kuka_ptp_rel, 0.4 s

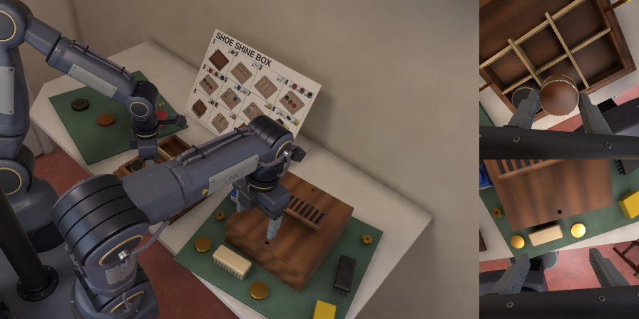R joints 10 -6 2 104 -20 81 2, 333 -334 1124, 0 0 -100, -10 -100 0, 80. L joints -28 25 8 113 -24 57 13, 353 44 995, 0 1 -100, -62 -79 0, 53. Torso joints 530. Base. Camera -108 -627 1825, 55 44 -71, 66 -75 5

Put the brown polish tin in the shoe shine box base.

L: PTP_REL {A1 -0.36, A2 1.92, A3 -0.33, A4 0.52, A5 -0.82, A6 -2.21, A7 1.27}
L: GRIP(42.8)
